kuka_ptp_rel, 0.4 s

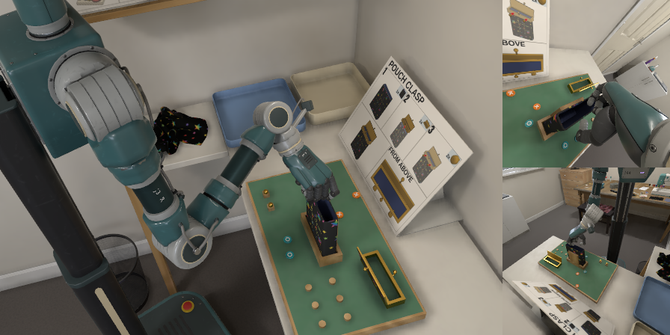R joints 3 11 -9 115 152 110 -106, 426 -258 199, 0 0 -100, 24 -97 0, 19, tips 17 23 106, 17 70 108, 6 43 74, -10 40 66, -21 40 59. Torso joints 906. Base. Camera -58 -823 1066, 34 61 -72, 82 -57 -9

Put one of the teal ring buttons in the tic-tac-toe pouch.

PTP_REL {A1 -6.28, A2 -1.99, A3 -2.76, A4 7.89, A5 -4.53, A6 3.56, A7 1.58}
SET_little({little_x 0.0, little_y -0.9, little_z 0.7})
